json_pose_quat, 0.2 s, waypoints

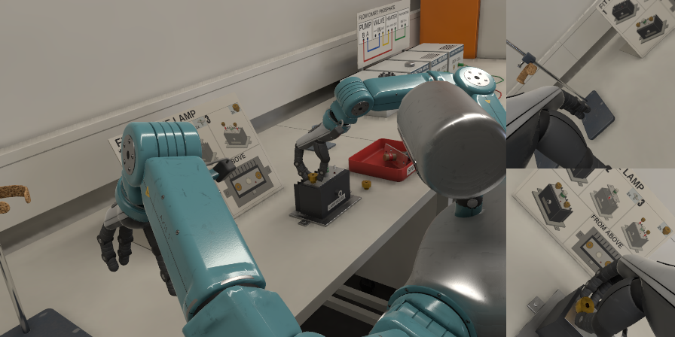R 571 -190 110, 0 0 -100, 100 8 0, 18, tips 13 30 124, 24 64 125, 6 63 124. L 429 398 232, 0 0 -100, -100 0 0, 96, tips 15 12 123, 21 -106 124, 4 -106 125. Base. Camera -79 705 603, 63 -67 -39, -75 -65 -10
{"right": {"position": [0.571, -0.190, 0.110], "rotation": [0.001, -0.678, -0.735, 0.002], "gripper": 0.018, "thumb": [0.013, 0.030, 0.124], "index": [0.024, 0.064, 0.125], "middle": [0.006, 0.063, 0.124]}, "left": {"position": [0.429, 0.398, 0.232], "rotation": [0.000, -0.707, 0.707, 0.000], "gripper": 0.096, "thumb": [0.015, 0.012, 0.123], "index": [0.021, -0.106, 0.124], "middle": [0.004, -0.106, 0.125]}, "base": [0.000, 0.000, 0.000]}

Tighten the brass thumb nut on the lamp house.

{"right": {"position": [0.573, -0.190, 0.109], "rotation": [0.002, -0.835, -0.550, 0.002], "gripper": 0.002, "thumb": [0.016, 0.043, 0.120], "index": [0.023, 0.059, 0.124], "middle": [0.006, 0.060, 0.123]}}
